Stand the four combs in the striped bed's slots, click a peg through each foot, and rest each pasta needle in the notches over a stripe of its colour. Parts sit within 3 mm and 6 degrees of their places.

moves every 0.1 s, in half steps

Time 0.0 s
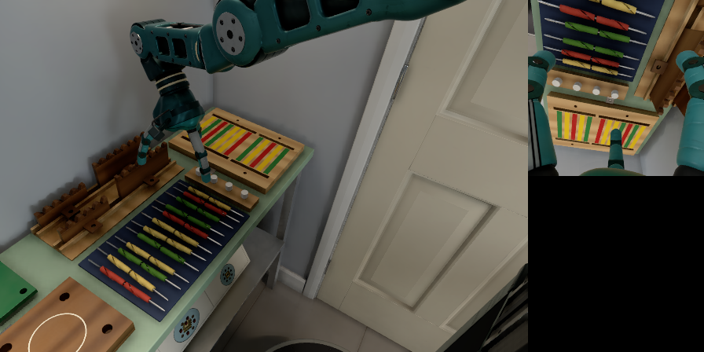C542 R467629401500600500430500571148t500416653i573542653m427542653e501546373

hold
R491504492500492503500t500506500i495497500m505497500
R478510476500482506500t500512500i490494500m510494500
R463524464503470511500t500511500i490494500m510494500
R450536460505460518500t500509500i491495500m509495500
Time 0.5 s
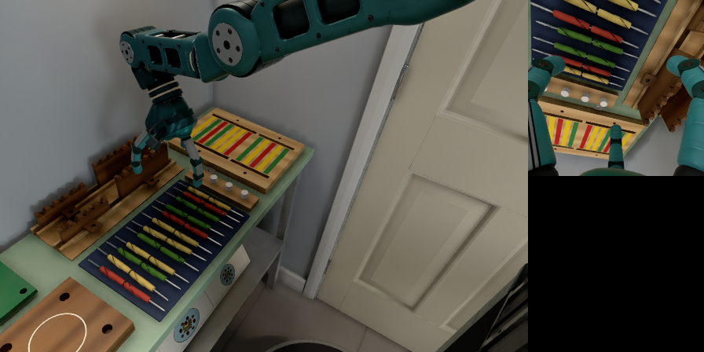C542 R463631397496600500422497563130t500426653i564537653m436537653e499548370

R443544456509452522500t500506500i491495500m509495500
R438544452512448522500t500505500i491495500m509495500
R438538443516446518500t500505500i491495500m509495500
R441526435517444511500t500507500i491495500m509495500
R448512422518442501500t500508500i491495500m510495500
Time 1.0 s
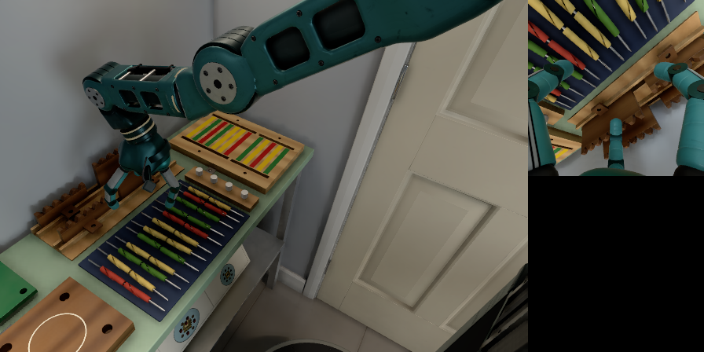C542 R446641382479598505404478515101t500437653i549529653m451529653e496554357

R453498413518442495500t500508500i490494500m510494500
R462486405517444488500t500508500i490494500m510494500
R471476400514444483500t500508500i490494500m510494500
R476466399511444480500t500508500i490494500m511494500
R480462397507444479500t500509500i489494500m511494500
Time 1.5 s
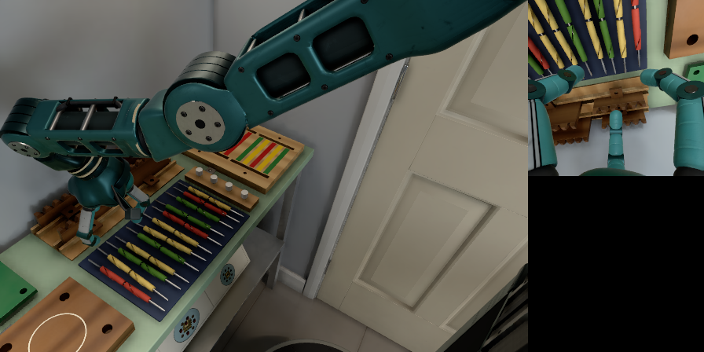C542 R438635357488599508407492464070t500450653i535520653m466520653e491555338

R483460400502444480500t500512500i489494500m511494500
R488462405498444482500t500512500i489493500m511493500
R490464412495444485500t500513500i489493500m511494500
R490470418493446487500t500513499i494497499m506497499
R490478429491454492500t500513499i495497499m505497499
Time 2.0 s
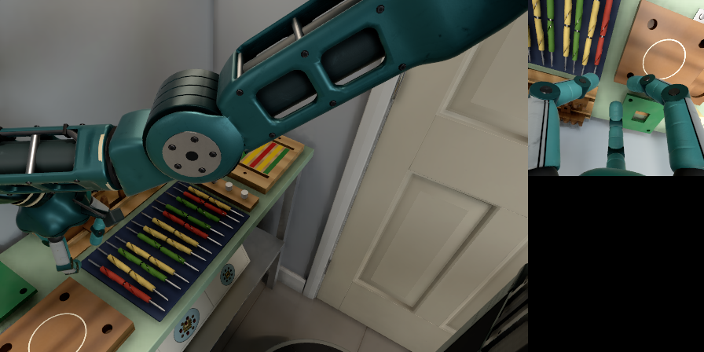C542 R436627334499600503435502424035t500469653i521512653m480512653e489553324

R488486438493464496500t500504499
R489494459496476499500t500505498i489493496m511493496
Rt500502500i499500500m501500500
Rt500503501
Rt500502501
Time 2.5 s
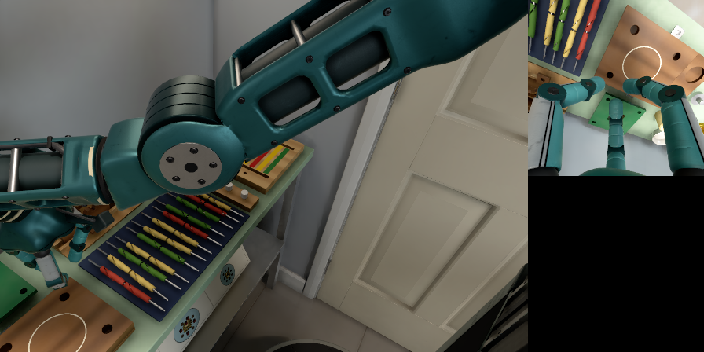C542 R434625327500600500447500415025t500476652i517510652m483510652e488552319

Rt500501500i500500501m499500500
R500500500t500508497i489494495m510494495
Rt500502500i501500500m499501500 B500500499
Rt500504499i496498498m504498499 B500500494
Rt500498502i506504503m494503503 B500500485
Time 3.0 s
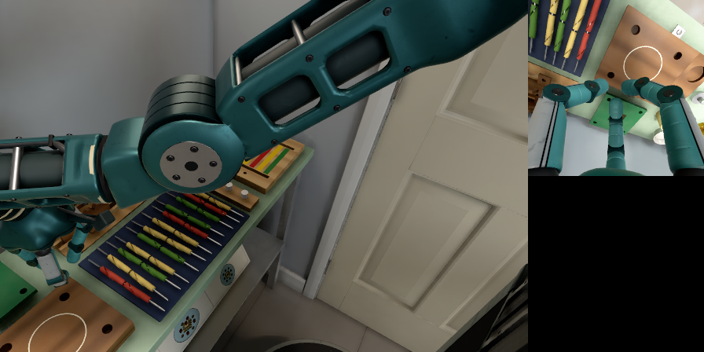C542 R434625328500600500446500416018t500481651i514508651m486508651e488552319

B500500474
Rt500498501 B500500463
R502498504 B500500453
B500500444
B500500437
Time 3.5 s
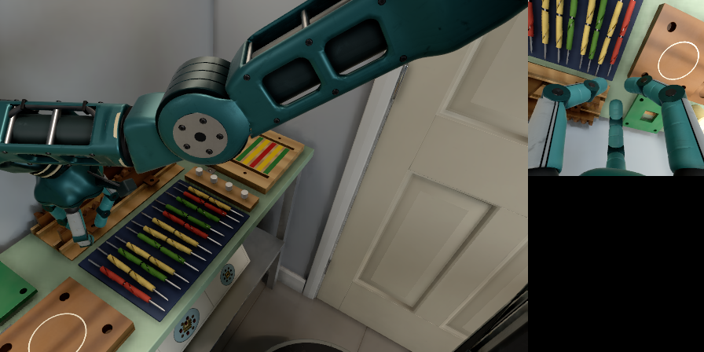C542 R438625349500600500433500425025t500479652i518510653m482510652e490553330

B500500431
B500500425
B500500420
R501500503 B500500416
B500500414
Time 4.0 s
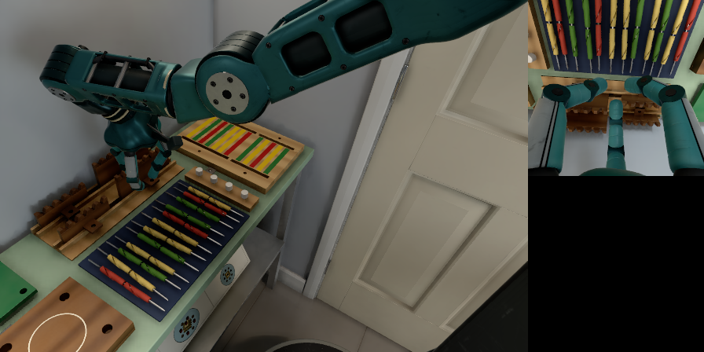C542 R451625380500600500417500444025t500479652i518510653m482510652e498553350

B500500414
B500500415
B500500417
R500500498 B500500421
B500500426
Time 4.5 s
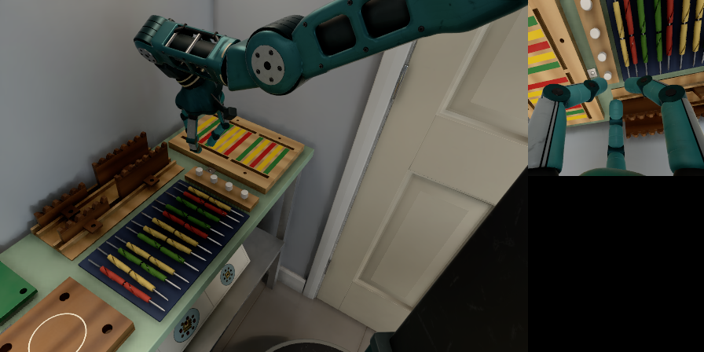C542 R479625413500600500404500473025t500479652i518510653m482510652e512553369

B500500432
B500500438
B500500447
R498500498 B500500456
B500500467
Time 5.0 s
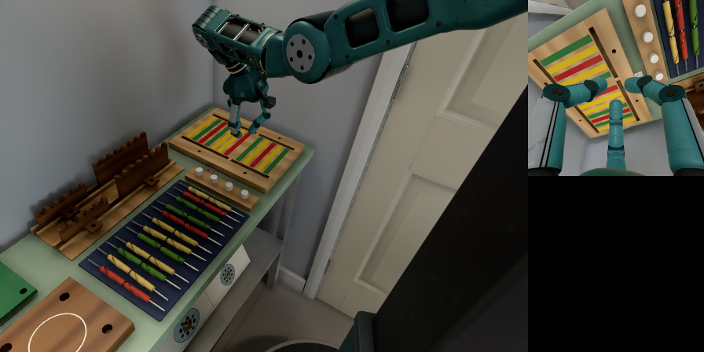C542 R500625428500600500400500493025t500479652i518510653m482510652e526553380

B500500477
B500500487
R498500498 B504500496
B516500500
B532500501
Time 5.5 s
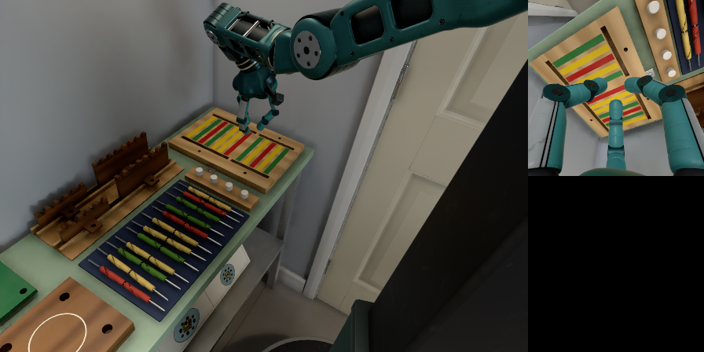C542 R504625433500600501400500496025t500479652i518510653m482510652e529553384

B546500501
B553500501
B553500501
B544500500
B529500500
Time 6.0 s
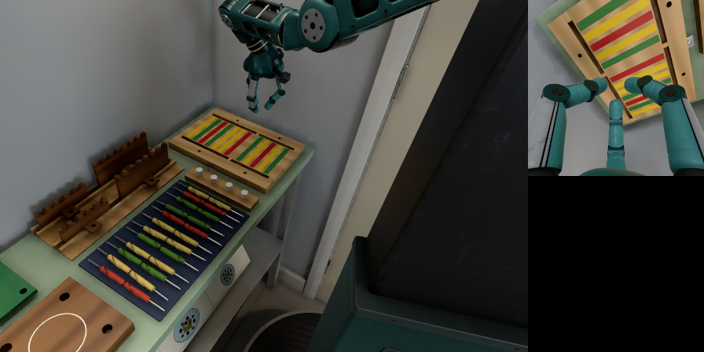C542 R509626459500600499400500496025t500479652i518510653m482510652e533553407

B512500502
B501500508
B498500518
B499500529
R499502504 B500500541
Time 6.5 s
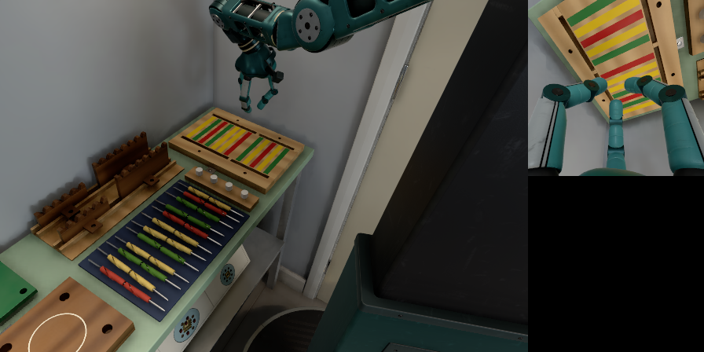C542 R502625455500600500400500490025t500479652i518510653m482510652e531553408

B500500551
R496500502 B500500561
R498498496 B500500568
B500500575
R500500496 B500500579
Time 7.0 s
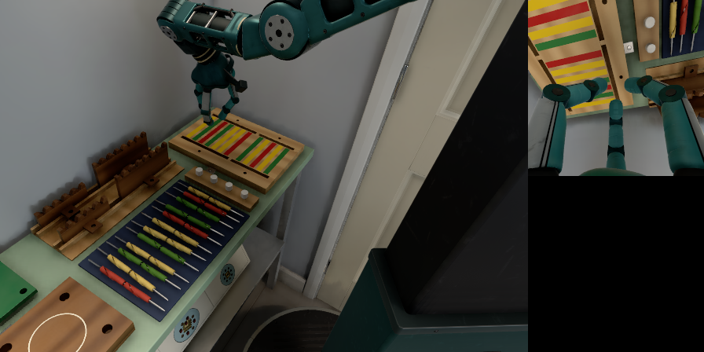C542 R477625435500600500406500467025t500479652i518510653m482510652e517552398

B500500583
B500500584
B500500584
B500500582
B500500579
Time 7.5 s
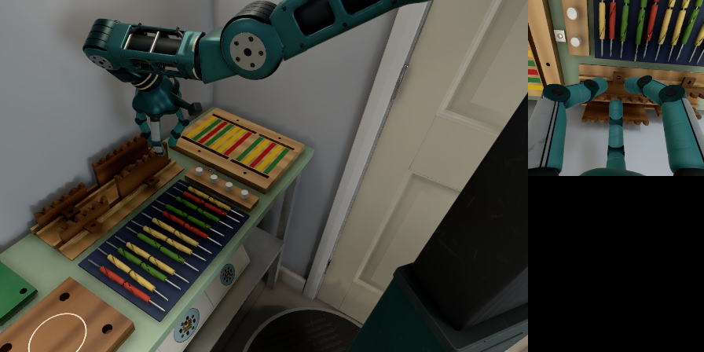C542 R456625407500600500417500444025t500479652i518510653m482510652e503552378

B500500574
B500500567
B500500559
B500500549
R502500501 B500500539
